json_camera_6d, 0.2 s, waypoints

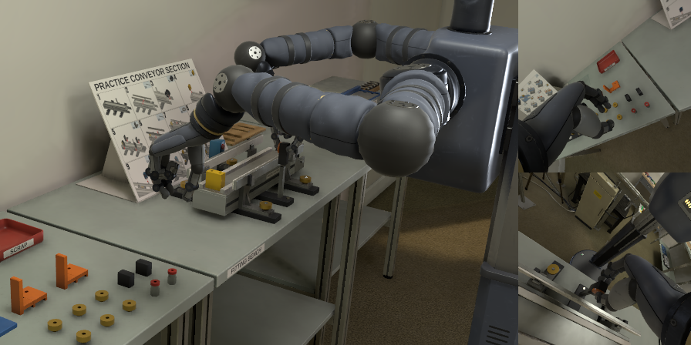R 61 -67 1801, -9 93 35, 89 23 -39, 18, tips 15 29 124, 23 63 125, 6 63 125, -10 43 56, -22 42 51. L -137 31 1270, -7 94 34, 92 19 -35, 21, tips 15 -28 125, 24 -65 125, 6 -64 125, -10 -40 66, -21 -39 60. Base. Camera 684, 7 -94 -33
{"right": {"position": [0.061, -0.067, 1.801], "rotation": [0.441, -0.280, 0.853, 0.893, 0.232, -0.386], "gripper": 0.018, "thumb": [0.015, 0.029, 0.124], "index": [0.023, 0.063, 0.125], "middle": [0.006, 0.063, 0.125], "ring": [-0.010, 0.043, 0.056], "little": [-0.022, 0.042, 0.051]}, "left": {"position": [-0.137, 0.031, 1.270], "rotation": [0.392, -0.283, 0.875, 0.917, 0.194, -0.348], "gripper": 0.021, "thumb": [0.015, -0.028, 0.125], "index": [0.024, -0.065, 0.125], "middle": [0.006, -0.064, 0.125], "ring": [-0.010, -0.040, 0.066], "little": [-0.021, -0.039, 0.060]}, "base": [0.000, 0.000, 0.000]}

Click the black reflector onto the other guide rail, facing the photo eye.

{"right": {"position": [0.060, -0.065, 1.802], "rotation": [0.436, -0.285, 0.854, 0.895, 0.237, -0.378], "gripper": 0.004, "thumb": [0.016, 0.043, 0.121], "index": [0.022, 0.055, 0.123], "middle": [0.006, 0.056, 0.123], "ring": [-0.010, 0.042, 0.056], "little": [-0.021, 0.041, 0.051]}, "left": {"position": [-0.138, 0.030, 1.270], "rotation": [0.393, -0.283, 0.875, 0.917, 0.194, -0.348], "gripper": 0.021, "thumb": [0.015, -0.028, 0.125], "index": [0.023, -0.064, 0.125], "middle": [0.006, -0.064, 0.125], "ring": [-0.010, -0.041, 0.066], "little": [-0.021, -0.039, 0.060]}, "base": [0.000, 0.000, 0.000]}
